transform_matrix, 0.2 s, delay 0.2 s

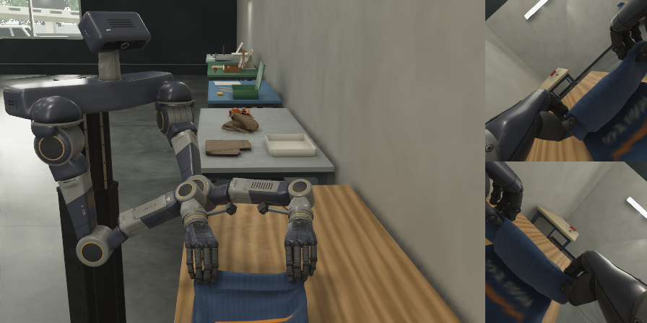R 514 -114 968, 31 -28 -91, 74 -53 42, 3, tips 14 41 122, 19 59 125, 4 58 125, -13 55 122, -28 55 109. L 666 20 969, 24 -34 -91, -43 80 -42, 0, tips 25 -44 122, 20 -61 126, 4 -55 124, -13 -52 122, -27 -53 109. Base. Camera 1230 -916 1572, -59 76 -28, 79 61 1
right matrix: 0.593 0.742 0.313 0.514 0.804 -0.525 -0.279 -0.114 -0.043 0.417 -0.908 0.968; gripper: 0.003; thumb: 0.014 0.041 0.122; index: 0.019 0.059 0.125; middle: 0.004 0.058 0.125; ring: -0.013 0.055 0.122; little: -0.028 0.055 0.109
left matrix: -0.869 -0.432 0.242 0.666 -0.493 0.799 -0.344 0.020 -0.045 -0.418 -0.907 0.969; gripper: 0.000; thumb: 0.025 -0.044 0.122; index: 0.020 -0.061 0.126; middle: 0.004 -0.055 0.124; ring: -0.013 -0.052 0.122; little: -0.027 -0.053 0.109
base: 0.000 0.000 0.000

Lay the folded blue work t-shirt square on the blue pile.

right matrix: 0.594 0.742 0.310 0.496 0.803 -0.527 -0.278 -0.093 -0.043 0.415 -0.909 0.941; gripper: 0.000; thumb: 0.019 0.064 0.111; index: 0.020 0.043 0.119; middle: 0.004 0.051 0.122; ring: -0.012 0.053 0.122; little: -0.027 0.055 0.109
left matrix: -0.869 -0.432 0.240 0.648 -0.492 0.800 -0.344 0.041 -0.043 -0.417 -0.908 0.942; thumb: 0.019 -0.065 0.112; index: 0.020 -0.042 0.119; middle: 0.004 -0.048 0.121; ring: -0.012 -0.053 0.122
